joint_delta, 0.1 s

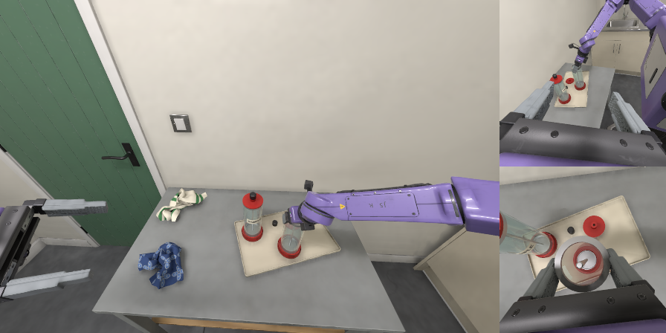R joints 133 34 39 118 66 51 64, 530 -147 206, 48 5 -88, 11 -99 0, 79. L joints 147 126 84 141 115 96 -72, 274 263 478, 40 -84 -36, -91 -30 -30, 94. Torso joints 780. Base. Camera 138 5 730, 80 4 -60, 5 -100 0

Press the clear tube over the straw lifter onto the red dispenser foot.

R505501503501508504493490 L501503502501500503499500 B500500500
